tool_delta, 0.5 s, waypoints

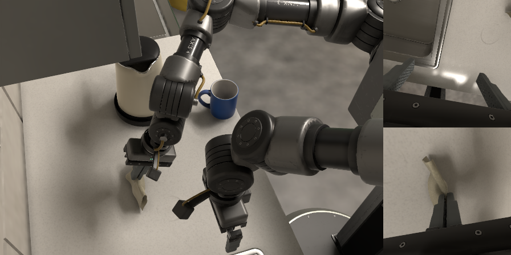R -137 886 495, -41 91 -9, -88 -42 -20, 2. L 58 750 320, 0 100 0, -29 0 96, 110. Camera 953, 0 81 59, 100 0 0

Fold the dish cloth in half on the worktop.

R500459496494501500498 L500500500
